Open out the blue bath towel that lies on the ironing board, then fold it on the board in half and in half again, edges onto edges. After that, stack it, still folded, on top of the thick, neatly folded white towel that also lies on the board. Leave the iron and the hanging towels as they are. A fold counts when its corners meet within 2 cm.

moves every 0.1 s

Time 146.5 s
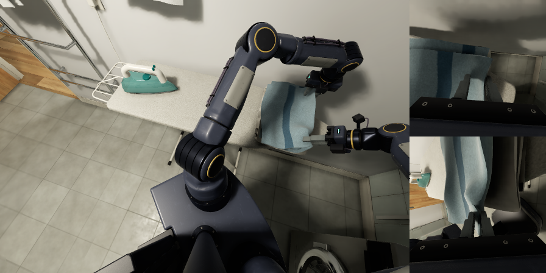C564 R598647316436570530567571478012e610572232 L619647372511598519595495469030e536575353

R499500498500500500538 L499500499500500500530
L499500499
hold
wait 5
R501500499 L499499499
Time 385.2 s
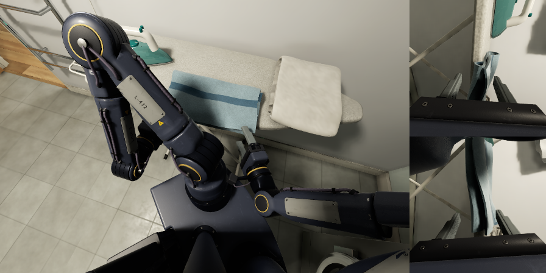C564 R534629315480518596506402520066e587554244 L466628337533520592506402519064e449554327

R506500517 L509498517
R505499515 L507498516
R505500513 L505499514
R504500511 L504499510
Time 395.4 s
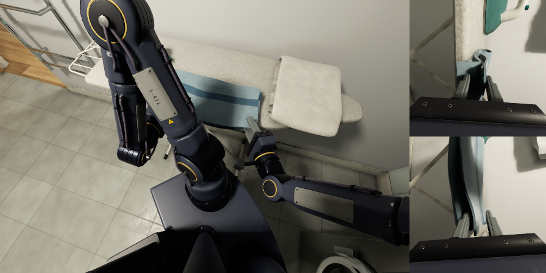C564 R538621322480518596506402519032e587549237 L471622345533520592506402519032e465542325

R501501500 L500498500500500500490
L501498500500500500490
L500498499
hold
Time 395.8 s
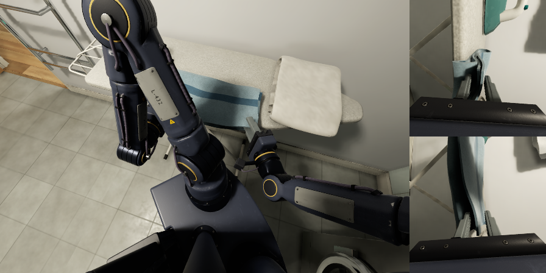C564 R538621323480518596506402520028e587549237 L471621345533520592506402519026e467541324

L500500499500500500478
hold
hold
hold
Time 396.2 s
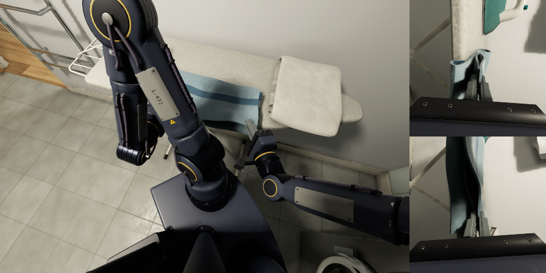C564 R538621323480518596506402520005e587549237 L471620345533520592506402519005e468540324

hold
hold
hold
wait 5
R501493502498500501500 L501493502498500501500
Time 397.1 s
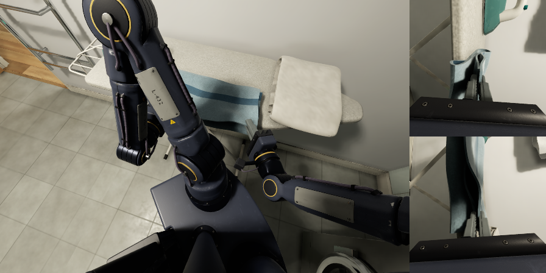C564 R538621323480518596506402520005e587549237 L471620345533520592506402519005e468540324

R502484505496500501500 L502485505496500501500
R503475508494500502500 L503476507494500502500
R503471510493500502500e491480470 L503472509493500503500
R503468510492500503500 L503467510492500503500e577479428
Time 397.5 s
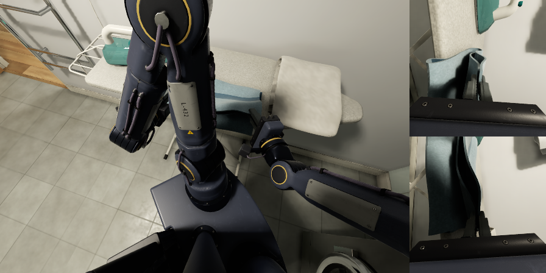C564 R539610327479526594509405528005e583542227 L472609349533530590510405528005e491528308

R504465510491500503500 L502464509491499503500e572493430
R503461509490500503500 L502461508490499503500e562503436
R502459507489500503500 L502460506489499503500e549509449
R501460504489500503500 L501460504489500503500e536511465
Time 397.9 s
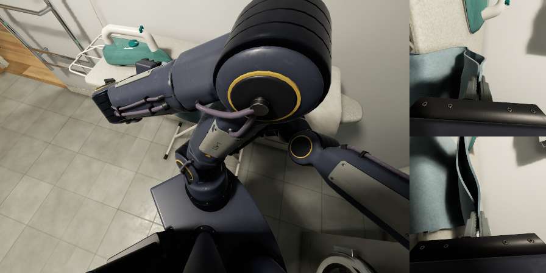C564 R541593331478539589514410542005e576534215 L473592353530545584514411543005e517528281

R500459503489500504500 L501459503489500504500e525511471
R500460501489500504500 L500460502490500503500e516508481
R500459500488500503500 L500460500490500503500e511505492
R499459498488500503500 L500461498489500503500e503502492
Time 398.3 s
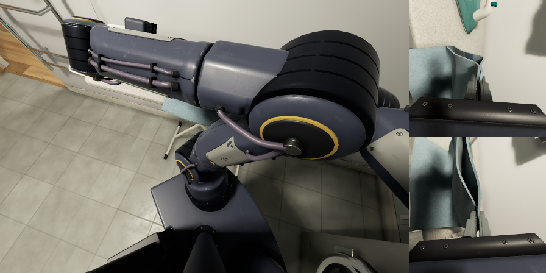C564 R541575332475552582518419556005e565529208 L473574354527560575519420557005e525531273

R499459496489500503500 L499459496490500503500e498500494
R498461492490500503500 L497460493491500503500e497499502
R497461490490500503500 L497461491491500503500e496497508
R496460488490500503500 L496461488491500502500e489496503
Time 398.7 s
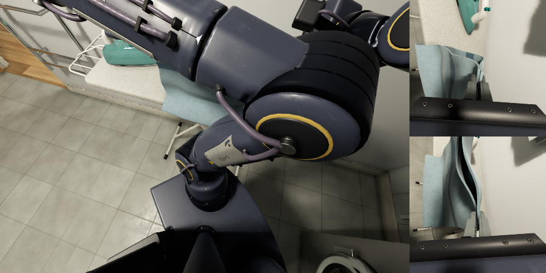C564 R540559330473561574522428566005e561528208 L473559352524570567522429566005e524531273

R496462487491500503500 L496461487491500502500e483495499
R495461486491500503500 L495461486491500502500e481494502
R495460485491500503500 L495460485491500503500e476494501
R495463484492500503500 L495463484492500503500e476494503
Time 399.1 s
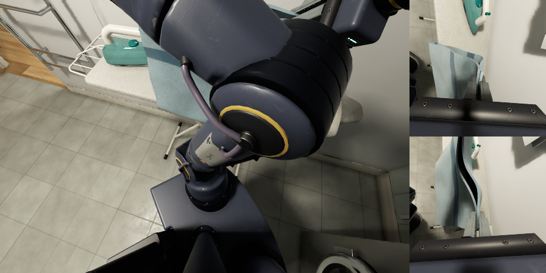C564 R538541324470569566525439575005e559528212 L471541346521579557524439575005e516529273

R495467483493500502500 L495467484494500502500e476495502
R495473485494500501500 L496473486495500501500e475496499
R496480488496500501500 L496480488496501501500e476497496
R497489492498500501500 L497489492e483498498
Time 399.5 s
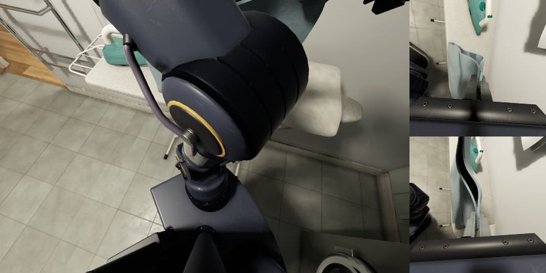C564 R536528318469574560526446580005e557529217 L469528340519584550526446580005e507527272

R499496496 L499496496499500500500e493500500
Le498500501
hold
hold
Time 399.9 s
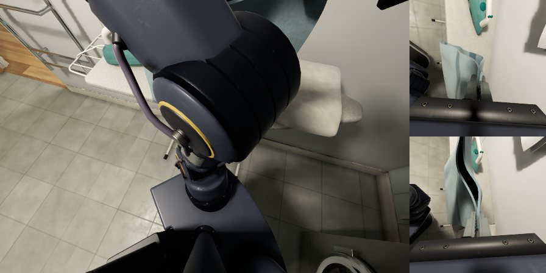C564 R536528317468574560526446580005e556529217 L469528339520584550526446580005e505527272

hold
hold
hold
hold
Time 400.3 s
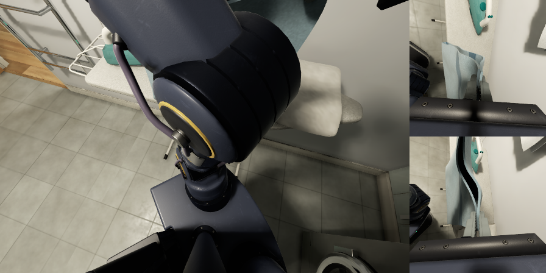C564 R536528317468574560526446580005e556529217 L469528339520584550526446580005e505527272

hold
hold
hold
hold
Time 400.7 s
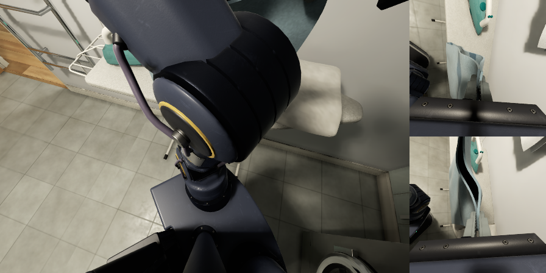C564 R536528317468574560526446580005e556529217 L469528339520584550526446580005e505527272

hold
hold
hold
hold
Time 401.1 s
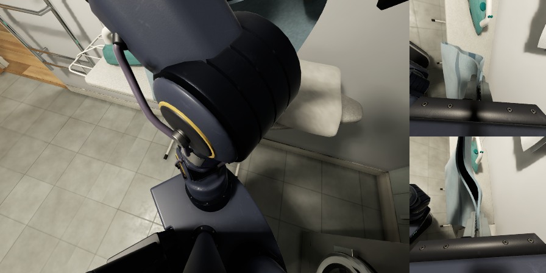C564 R536528317468574560526446580005e556529217 L469528339520584550526446580005e505527272

hold
hold
hold
hold
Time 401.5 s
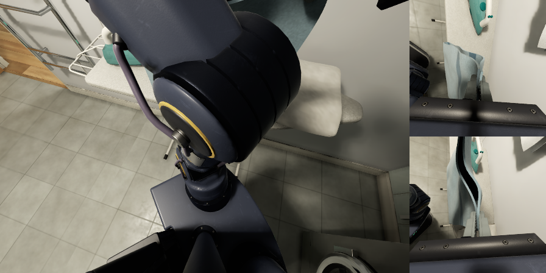C564 R536528317468574560526446580005e556529217 L469528339520584550526446580005e505527272

hold
hold
hold
hold
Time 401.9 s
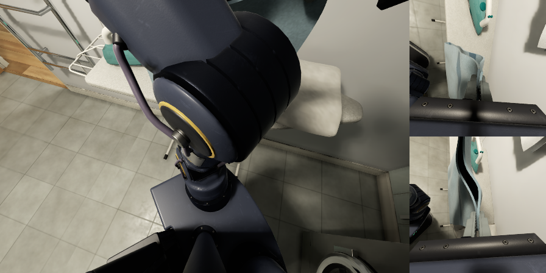C564 R536528317468574560526446580005e556529217 L469528339520584550526446580005e505527272

hold
hold
hold
hold
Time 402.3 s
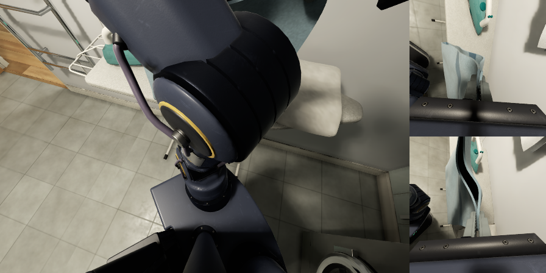C564 R536528317468574560526446580005e556529217 L469528339520584550526446580005e505527272

hold
hold
hold
hold
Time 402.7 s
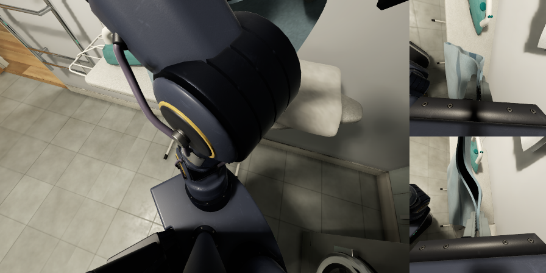C564 R536528317468574560526446580005e556529217 L469528339520584550526446580005e505527272

hold
hold
hold
hold
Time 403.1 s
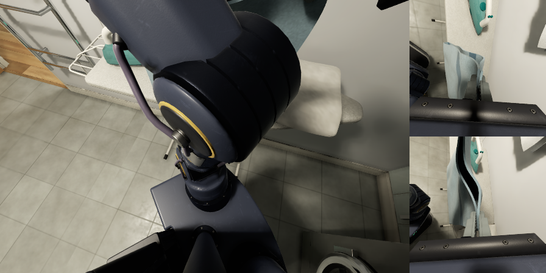C564 R536528317468574560526446580005e556529217 L469528339520584550526446580005e505527272

hold
hold
hold
R499506495501500500500 L499505495501500500500
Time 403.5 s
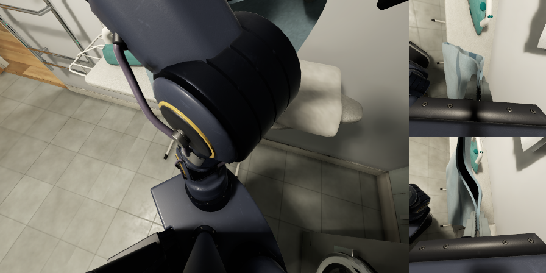C564 R536528317468574560526446580005e556529217 L469528339520584550526446580005e505527272

R497512491502500500500 L497511491502500500500
R496517486504500499500 L495518486504500499500
R495523483505500498500 L494524484505500498500
R495528485506500498500 L495527486506500498500
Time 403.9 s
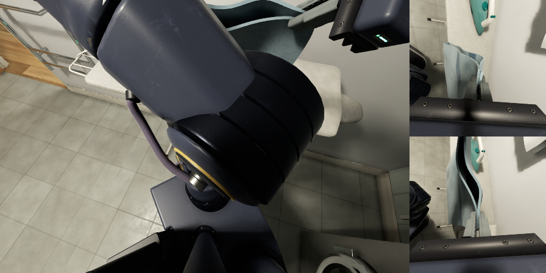C563 R534536312470570564525441577005e558527205 L467536334521581555525441577005e508529264

R496530490507500498500 L497529491507500498500
R499529499507500498500 L500529499507500498500
R503527507506500498500 L502527507506499498500
R506520518 L505520517504499499500e507501500
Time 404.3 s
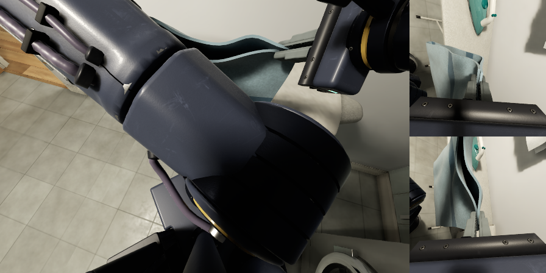C563 R534547312471565570524434571005e558527196 L467547334523575562523434571005e512533256

R508512526501500499500 L508513525e505498509
R510508530 L510508530
R510506529 L509505530
R510505529501500500500 L510505530
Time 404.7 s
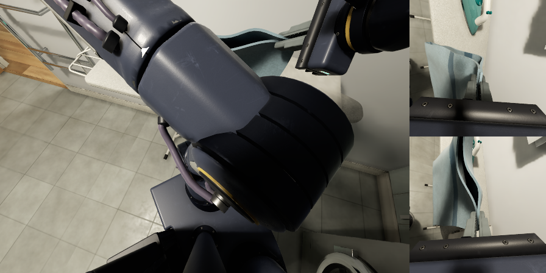C564 R538551326472565570523434571005e560527206 L471551348523574563523433571005e513531260

R509506529 L510506529
R509508529 L509507528
R510510529 L509509528
R509511528 L509511528
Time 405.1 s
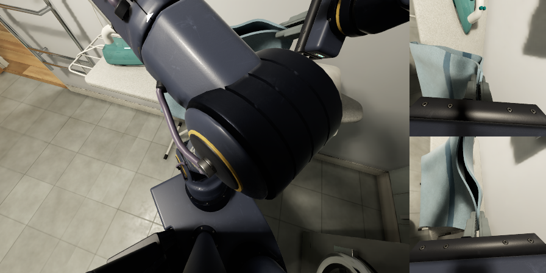C564 R542555339472565570523434571005e561530219 L475554361523574563523433571005e511530265

R509513526 L509513526
R508517524 L508517524
R507520522 L507520522e498497511
R507522521502500500500 L507522521502500499500e498497510
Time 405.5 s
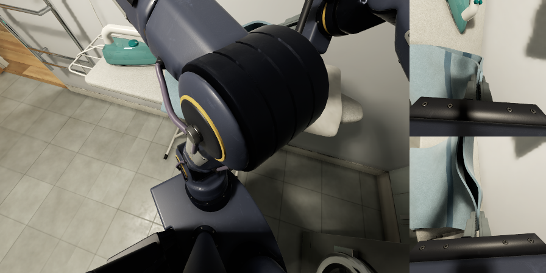C564 R545561348472565570523433571005e563534229 L478561370523574563523433571005e510528270

R507523519503500499500 L506524519503500499500e496498507
R506525517504500499500 L506524517504500499500e495498505
R505526517504500499500 L505525517504500499500
R506526517504500499500 L506526517504500498500
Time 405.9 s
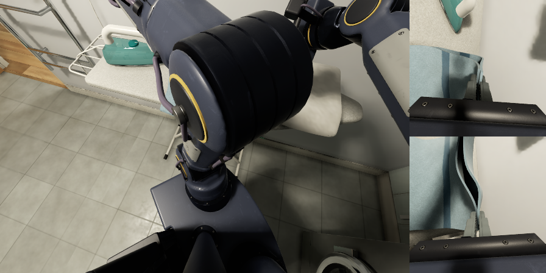C564 R548572357472562573522430568005e565538235 L481571379524571566522430568005e507527273

R505526517505500498500 L506526516505500498500
R505526516506500498500 L505526516506500498500
R506525516506501498500 L505525516506499498500
R505525516506500498500 L505525516506499498500
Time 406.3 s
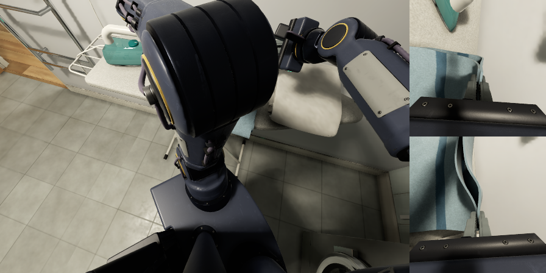C564 R551584365474557578520424562005e569542241 L484584387526565571520424562005e502526277

R504525515506500498500 L505525515506500498500
R503525508507500498500 L503524508507500498500
R500524499508500498500 L500523498508500498500e487501502
R496517485508500498500 L495516484508500498500e493501491
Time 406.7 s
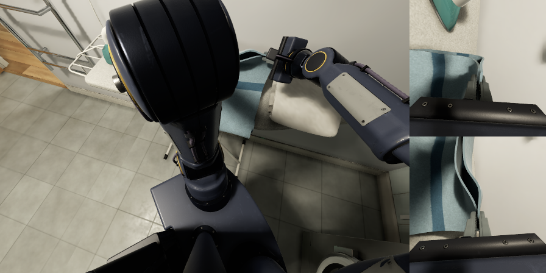C564 R552594368476550583518418554005e573546244 L485594389528557577518418554005e495526279

R492510474508500498500 L491511474508500498500e497502483
R490506470507500498500 L490507470507500498500e500503481
R490508469507500497500 L490507470506500497500
R491509470507500497500 L491508471506500498500
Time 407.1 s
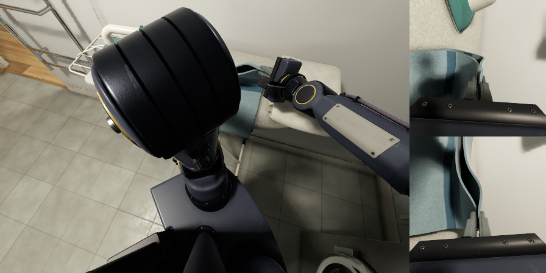C564 R548598356478542588514412545005e578543235 L480597378530548583515412546005e494527272

R491509471506500498500 L491509471507500498500
R491510471506500498500 L491510471507500498500
R490511471507500498500 L491511471507500498500
R491512472507500498500e512502490 L491512472506500498500
